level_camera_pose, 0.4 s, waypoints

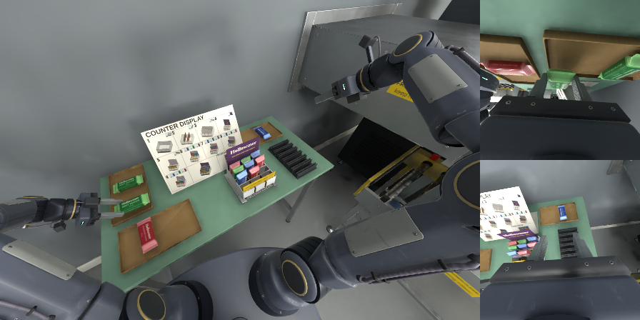R 288 266 515, -34 71 62, 89 2 46, 52. L -484 610 279, 59 72 36, -51 -2 86, 49. Base. Camera 1533, 0 75 66, 100 0 0
R572566379466571562589502546052 L379652320559572536449498586049 B500500500

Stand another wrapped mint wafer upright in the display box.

R572567379 L414637330544585531465484593039
